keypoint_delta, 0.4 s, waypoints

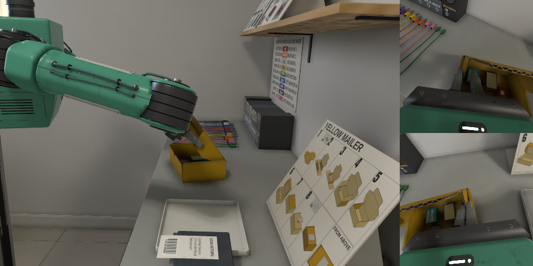R 6 320 1091, 76 63 19, 20 5 -98, 2. L -46 322 1286, 76 62 22, 31 -4 -95, 18. Base. Camera 457, 1 25 97, 100 -3 0

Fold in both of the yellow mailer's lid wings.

R501500501499502494498501503 L495494499497503504500502496 B500500500
